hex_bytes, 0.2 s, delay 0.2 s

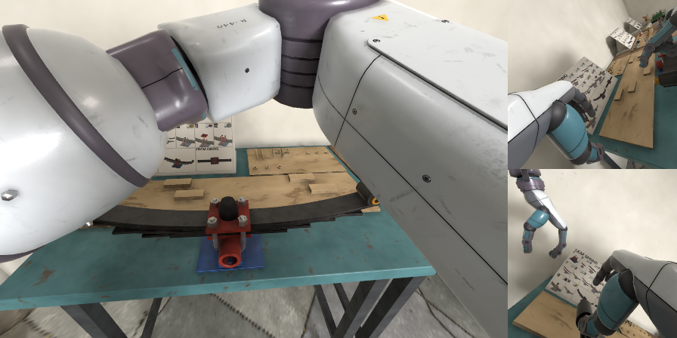R -339 206 285, -4 75 66, -4 -66 75, 47, tips 21 11 153, 21 104 155, 9 54 93. L -529 200 403, 19 97 18, -69 26 -68, 57, tips 21 -19 153, 30 -97 155, 6 -96 155. Base. Head -4 31. Camera 386, 0 52 86, 100 0 0

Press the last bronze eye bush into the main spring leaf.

80680D8048008008009BF7F580F800800800800800800800800800800800800800861800800800800800800800800800800800800800800
